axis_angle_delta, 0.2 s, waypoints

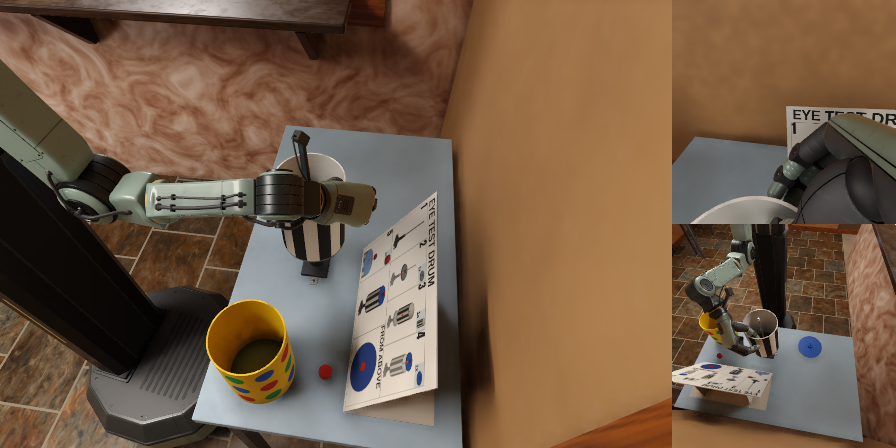R 618 213 1060, -27 65 -71, 96 17 -22, 16, tips 20 38 148, 30 72 149, 10 75 149, -14 50 71. Camera 760 -339 1715, -17 57 -80, 96 27 -1

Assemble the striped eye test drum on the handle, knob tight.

position: 0.0 0.0 0.0; rotation: -0.25 0.70 -0.67 0.5; gripper: 3.6; thumb: 0.0 -1.0 0.0; index: 0.0 1.2 0.1; middle: -0.2 0.9 0.1; ring: 0.0 -0.2 0.7
